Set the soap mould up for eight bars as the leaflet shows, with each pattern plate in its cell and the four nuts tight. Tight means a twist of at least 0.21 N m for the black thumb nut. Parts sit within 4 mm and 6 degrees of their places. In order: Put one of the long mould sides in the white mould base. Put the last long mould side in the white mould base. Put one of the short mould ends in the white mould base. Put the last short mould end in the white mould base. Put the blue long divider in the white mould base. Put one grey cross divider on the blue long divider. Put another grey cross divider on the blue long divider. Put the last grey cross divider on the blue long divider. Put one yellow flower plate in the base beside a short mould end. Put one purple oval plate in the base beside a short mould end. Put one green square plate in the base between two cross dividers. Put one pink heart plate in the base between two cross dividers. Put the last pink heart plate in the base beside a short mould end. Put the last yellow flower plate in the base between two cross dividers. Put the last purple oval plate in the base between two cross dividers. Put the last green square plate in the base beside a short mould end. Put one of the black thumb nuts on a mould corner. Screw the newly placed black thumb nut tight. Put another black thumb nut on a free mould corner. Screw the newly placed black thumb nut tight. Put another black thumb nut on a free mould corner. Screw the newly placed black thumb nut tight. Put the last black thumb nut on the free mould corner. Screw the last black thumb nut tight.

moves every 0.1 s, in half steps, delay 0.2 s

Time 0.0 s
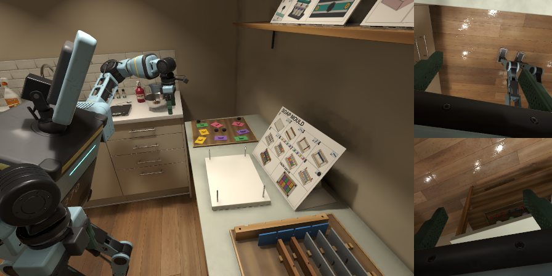C529 R430607307500600500499500600110e377568254 L448601508500600500502500400110e374555530

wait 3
R501500497500502500500
R500502493502504499500
R501502490502506499500e491506496
R503502489502506499500e489502497
R503502486503508498500e489508497
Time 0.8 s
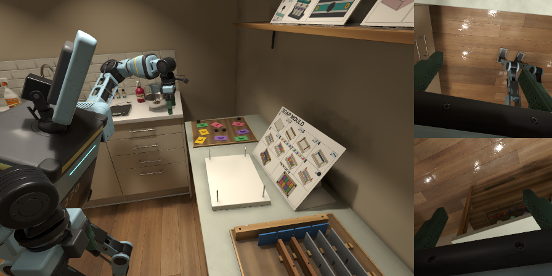C529 R430607306501600501501499600110e376570253 L448601508500600500502500400110e374555530

R502504485504508500500e488512496
R502506485504510500500e488512496
R504506483504510500500e487514494
R503508482504510500500e487518494
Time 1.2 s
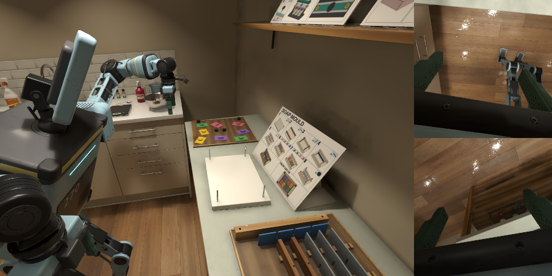C529 R431608303501600504508496600110e373572252 L448601508500600500502500400110e374555530

R503510482504512500500e489522493
R506510482506512499500e489522493
R506512482506510499500e489524493
R507514484507510500500e491526494
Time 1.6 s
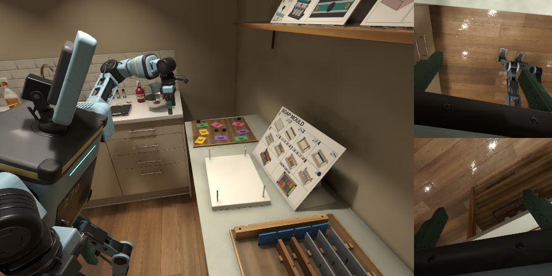C529 R432610299502600508516491598110e371577251 L448601508500600500502500400110e374555530

R508516486507512500500e494528494
R509518488507512500500e494528494
R510518489507510500500e497526495
R514520492507508500500e501530494
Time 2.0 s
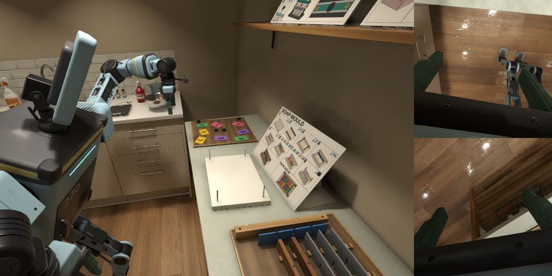C529 R433613296503599514524486596110e369583249 L448601508500600500502500400110e374556530

R515520493507506500500e507532496
R515522498508506502500e510530496
R517520501506506501500e515528498
R518520503506504501500e521526499
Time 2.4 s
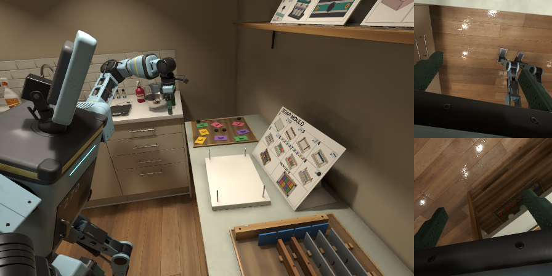C529 R437618294504598520530480593110e371589249 L448601508500600500502500400110e374555530

R519520507504502502500e522526501
R520520509504502502500e523522500
R522518510e524514501 Le499496498
R523518511501500502500e530514503
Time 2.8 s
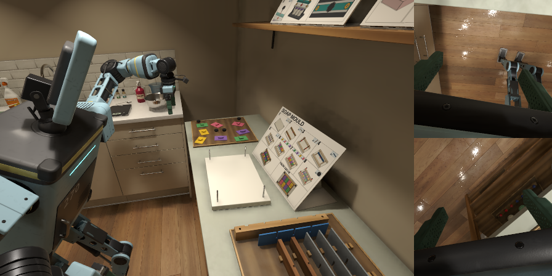C529 R441622296503597523532477592110e375595249 L448601508500600500502500400110e374555530

R526512515498500501500e534508502
R525512513497500502500e533502503
R523512511497500502500e531500504
R521510511497498502500e529498505
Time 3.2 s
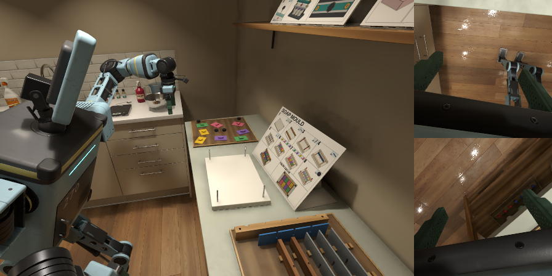C529 R446625298501597522532479592110e382597250 L448601508500600500502500400110e374555530

R520506509494498501500e526496505
R520504509493500500500e528490507
R519504507493500500500e522488505
R519502505491500501500e522486505
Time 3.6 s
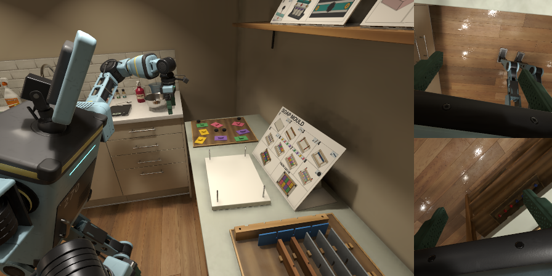C529 R451627301499598518532483593110e388596251 L448601508500600500502500400110e374555530

R518502503491500501500e522482505
R515500502491500501500e520482506
R513498499490500499500e518484506
R513496499492500498500e515486505
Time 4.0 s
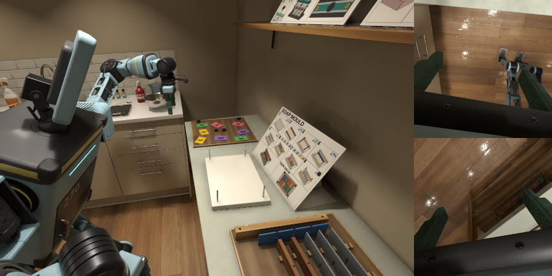C529 R454627301499599511532489594110e393592253 L448601508500600500502500400110e374555530

R511498498493500500500e514488503
R510498496493500500500e512486504
R509496495493502500500e508484505 Le499496498
R507496496493502500500e508486505
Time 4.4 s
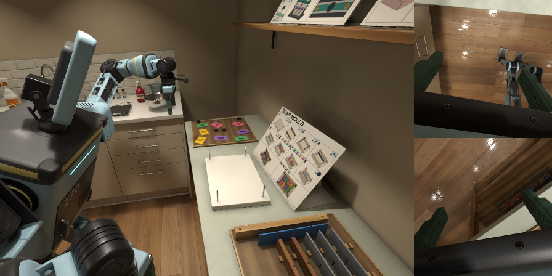C529 R457626301499600505532495595110e396589254 L448601508500600500502500400110e374555530

R505498497494500499500e507490503 Le502508503
R505496497496500498500e502488503
R503500498497502499500
R502500499
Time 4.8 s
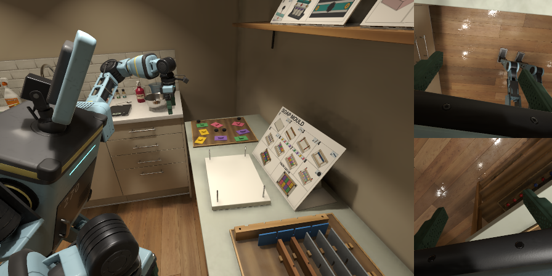C529 R458626300500600501533499594110e397586255 L448601508500600500502500400110e374555530

hold
hold
hold
B504501503
B514502511
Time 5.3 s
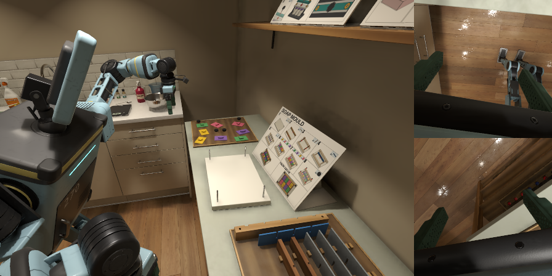C529 R459626300500600500534500594110e397586255 L448601508500600500502500400110e374555530

B527504520
B540506529
B550508536
B556509541
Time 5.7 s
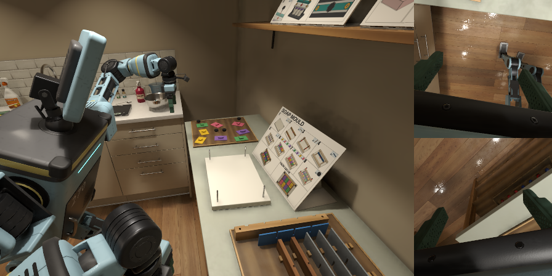C529 R474626308501600501528499596110e415586260 L451601515501600500507500400110e377556533

B560510544
B561511546
B560511545
B555509541
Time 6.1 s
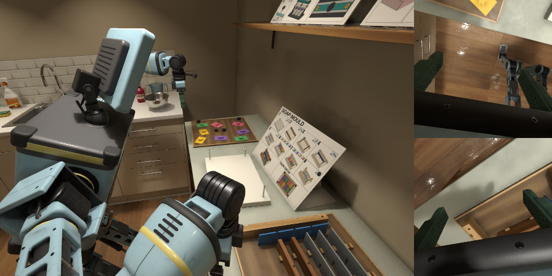C529 R511626331500600500515499599110e459586275 L460601533500600500521500402110e384556541

B548508536
B539506529
B528504521
B515502512
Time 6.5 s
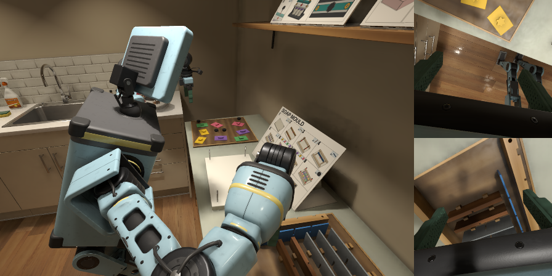C529 R539626354500600500504500600110e493586292 L466601550500600500532500405110e389556548

hold
hold
hold
hold
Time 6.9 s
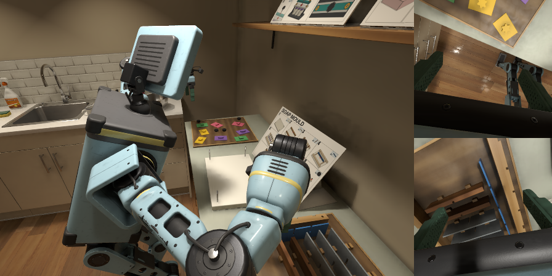C529 R543626358500600500502500600110e499586296 L466601552500600500534500406110e390555549

hold
hold
hold
hold
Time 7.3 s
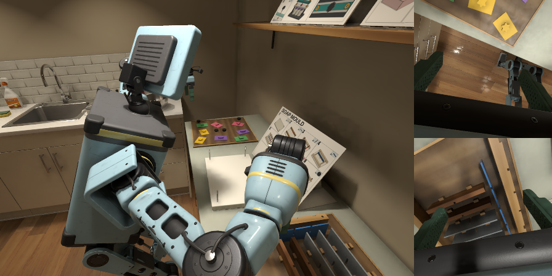C529 R543626358500600500502500600110e499586296 L466601552500600500534500406110e390555549

hold
R505504490500518500460
R511508479500540500460
R517514466500560500460
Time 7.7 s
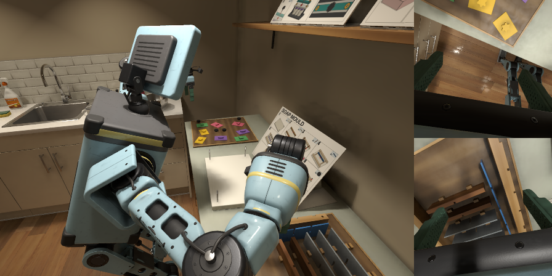C529 R543626357500600500507500600107e499586295 L466601552500600500534500406110e390555549

R522518456500576500460
R524518452500584500460
R524518452500588500470
R523518453500588500500
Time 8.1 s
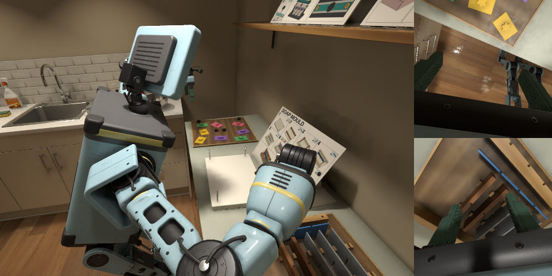C529 R549630347500600501565499576042e496589293 L466601552500600500534500406110e390556549

R523520453500586500500e488504488
R524518452500586500500e489502490
R524520452500588500500e492504491
R523522450498588501500e494508494
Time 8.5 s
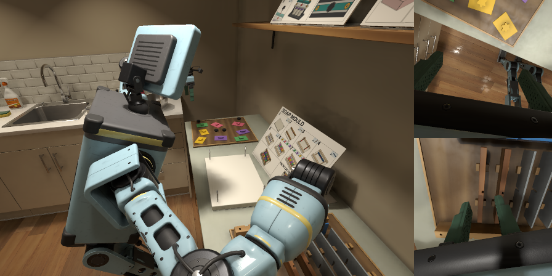C529 R553633338500600501596500528034e493590290 L466601552500600500534500406110e390555549

R524518452497588499500e497506495
R524516452499588498500e495504496
R524518452499588498500e495502496
R525520449500586500500
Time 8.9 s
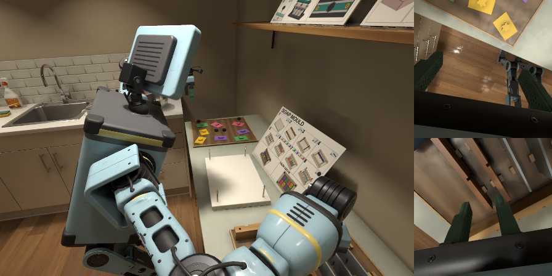C529 R559638327500600500592500461034e492592290 L466601552500600500534500406110e390555549

R526522446500586500500
R530528439499584498500
R535534431499580498500
R530530439499562498500
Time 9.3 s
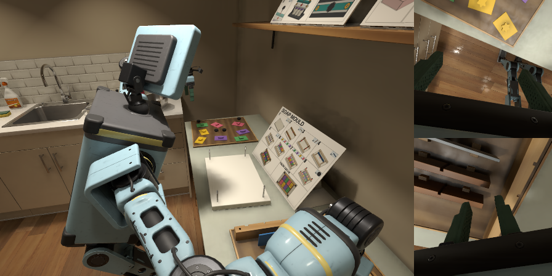C529 R565643315500600500549500413034e492593290 L466601552500600500534500406110e390555549

R521522454499540498500
R511512477499520498500
R503504493
hold
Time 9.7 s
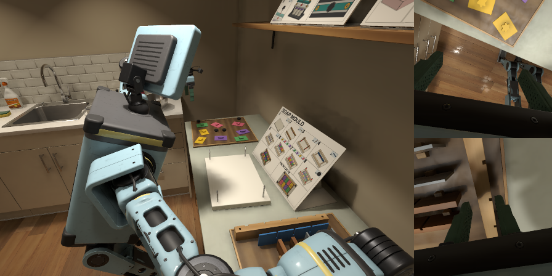C529 R570648305500600500517500401034e493594291 L466601552500600500534500406110e390555549

hold
R501516502500502500500
R502532503501502502500
R502536503
R501532502
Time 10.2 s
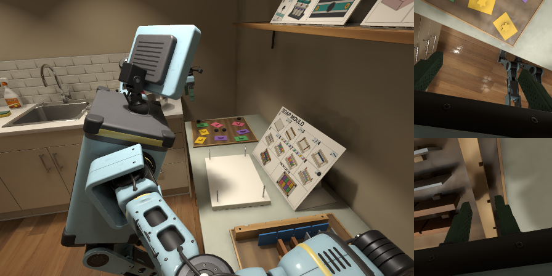C529 R570652305500600500516500401034e494594291 L466601552500600500534500406110e390555549

R500528500
R498524501
R500514500
hold
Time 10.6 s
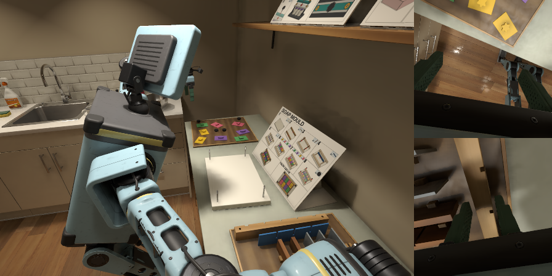C529 R570658306500600500516500401034e495596291 L466601552500600500534500406110e390555549

R500500500
hold
R500500500500502500466
hold
R500500500
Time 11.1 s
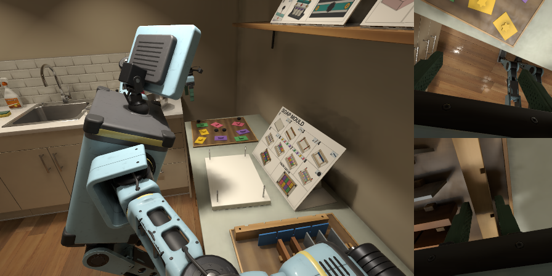C529 R570659306500600500516500401034e494596291 L466601552500600500534500406110e390555549

hold
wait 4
R500496500
R500486500
R500468500
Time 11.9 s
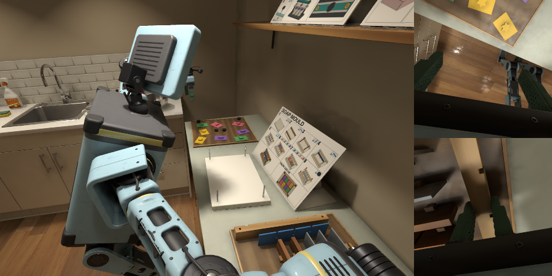C529 R570659306500600500515500401023e494596291 L466601552500600500534500406110e390555549

R500442500e498482497
R499418503500498500500e497476499
R497398514500494500500
R489396532500488500500
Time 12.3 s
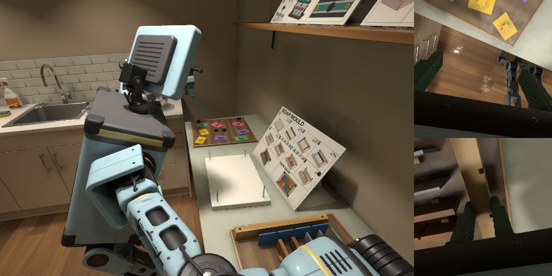C529 R570647306500600500516500401023e494593291 L466601552500600500534500406110e390556549

R474428565500474500500
R459462598500462500500
R452484612500456500500
R452490617501454502500
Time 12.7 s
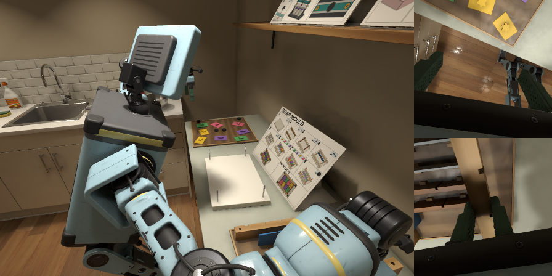C529 R565631319501600500534500406023e493590291 L466601552500600500534500406110e390555549

R452492617501454502500e516488514
R452492617501454502500e522484520
R450492618501454502500e530484526
R450492618501454502500e538484535
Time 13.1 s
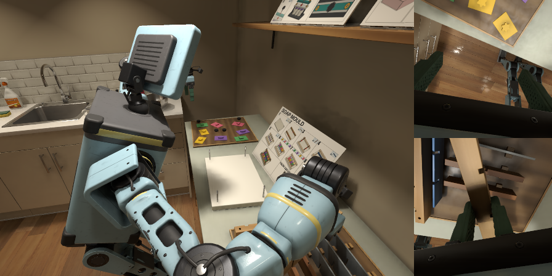C529 R554629344501600500564499423023e497588293 L466601552500600500534500406110e390555549

R452490617501454502500e541480540
R452492617501454502500e544474548
R452492617503454501500
R449490616500454500500
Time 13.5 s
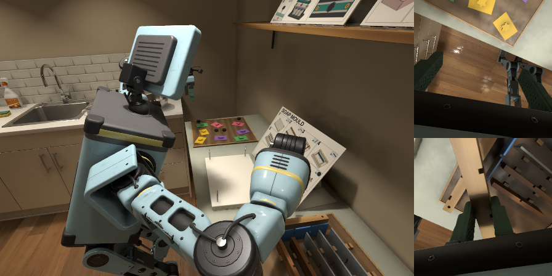C529 R543627369500600500587500450023e505583303 L466601552500600500534500406110e390556549

R451490615500454500500
R453492614501454502500
R453492611501456502500e543476589
R456492605500458500500e536474593
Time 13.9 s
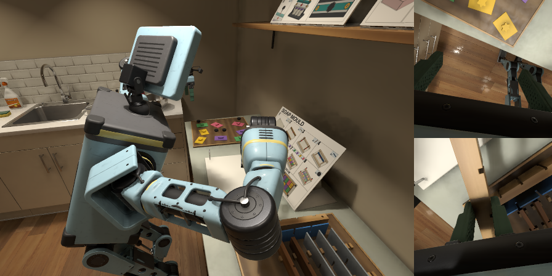C529 R532625394500600500599500483023e517579319 L466601552500600500534500406110e390556549

R464492583500468500500e525482571
R476496557501478502500e516494549
R489498528503488501500e506494525
Re501500506
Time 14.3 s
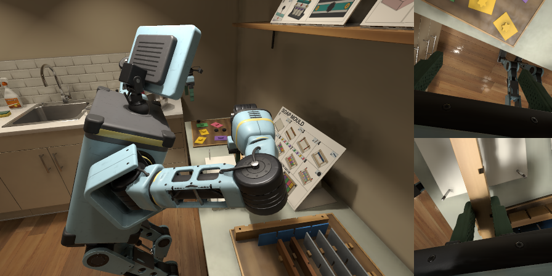C529 R525624413500600499600500509023e522575336 L466601552500600500534500406110e390555549

hold
hold
R485502518
R467508537
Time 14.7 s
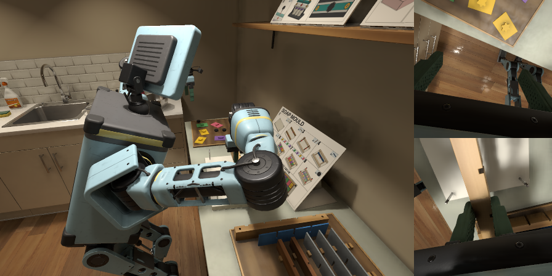C529 R524624414500600500600500510023e523575336 L466601552500600500534500406110e390555549

R449516558
R437520574e512492580
R429522584e508490596
R428522585e503492599
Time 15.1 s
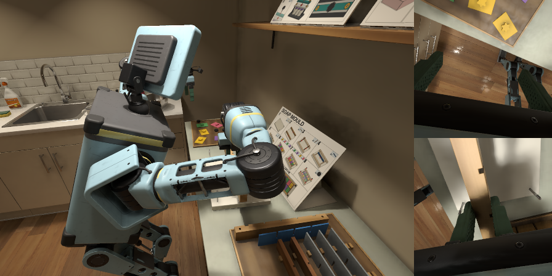C529 R514628426500600500599500510023e525574349 L466601552500600500534500406110e390555549

R434522576498502501500e498498595
R446520561e494502581
R465526538e498508546
R484524519
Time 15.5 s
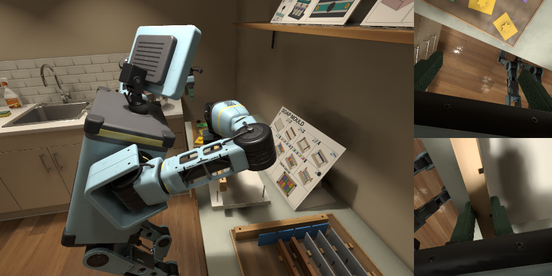C529 R499633442500600499600500509023e525573370 L466601552500600500534500406110e390556549

R494516506
hold
hold
hold
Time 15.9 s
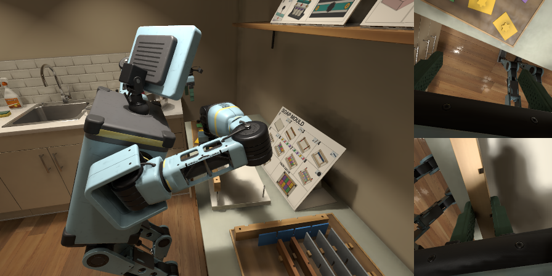C529 R497637445500600499600500509023e525575373 L466601552500600500534500406110e390556549

R500500500
R502504499
R502506499
R500506500
R500506500
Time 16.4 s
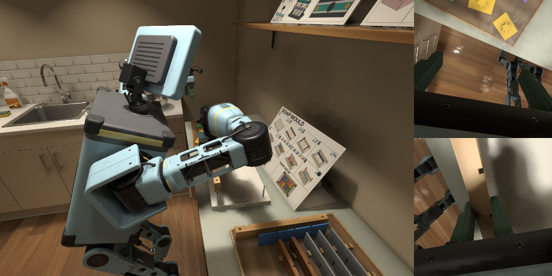C529 R497637445500600499600500509023e525575373 L466601552500600500534500406110e390556549

R500508500
R500510500
R500510500
R500510500
